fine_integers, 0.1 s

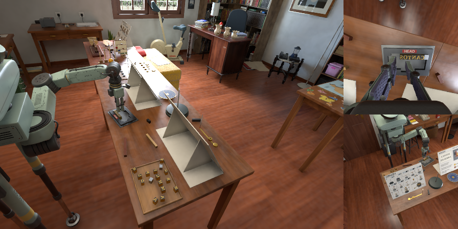R 582 256 97, 0 -1 -100, -25 97 -1, 22. Base. Camera 457 -680 746, 37 71 -60, 90 -42 6
58206,25638,9748,4019,-31144,155,2238,0,0,0

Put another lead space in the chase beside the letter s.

58675,23979,10988,5496,-30928,156,2430,-3,-17,1
